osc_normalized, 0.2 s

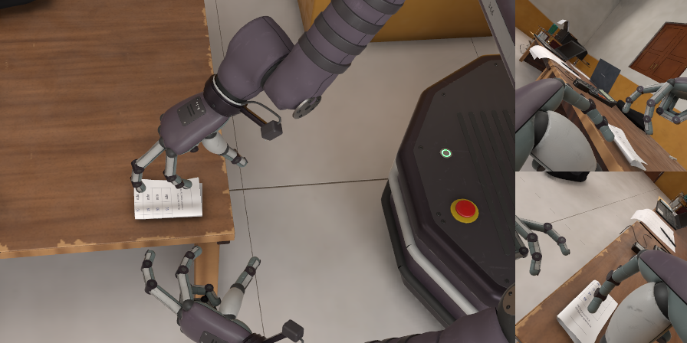R 671 30 367, -1 0 -100, 97 25 -1, 108, tips 16 -37 131, 21 53 141, 4 120 141, -8 24 71, -22 27 64. L 664 143 316, 0 -100 -9, -97 2 -25, 108, tips 16 37 131, 21 -53 141, 4 -120 140, -8 -24 71, -21 -27 64. Camera 730 756 1400, -13 -57 -81, -99 13 6

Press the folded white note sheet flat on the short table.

[-0.014, -0.008, 0.074, 0.000, 0.000, 0.000, -0.93, -0.005, 0.091, 0.043, 0.006, 0.287, 0.012, -0.002, -0.082, -0.001, -0.012, 0.110, 0.264, -0.018, 0.025, 0.219, -0.010, 0.041, 0.024, 0.000, 0.000, 0.000, -0.93, -0.010, -0.085, 0.039, 0.005, -0.284, 0.011, -0.006, 0.082, -0.002, -0.012, -0.109, 0.259, -0.025, -0.025, 0.219]
